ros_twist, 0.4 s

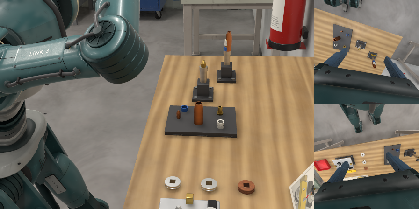R 285 -45 372, 0 0 -100, 0 100 0, 110. L 411 376 352, 0 0 -100, 0 100 0, 110. Base. Camera 460 -890 695, -9 86 -51, 100 7 -4

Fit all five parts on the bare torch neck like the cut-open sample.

right_twist: {linear: {x: 0.000, y: 0.000, z: 0.000}, angular: {x: 0.00, y: 0.00, z: 0.00}}
right_gripper: {position: 0.110}
left_twist: {linear: {x: 0.000, y: 0.000, z: 0.000}, angular: {x: 0.00, y: 0.00, z: 0.00}}
left_gripper: {position: 0.110}
cmd_vel: {linear: {x: 0.179, y: 0.000}, angular: {z: -0.003}}
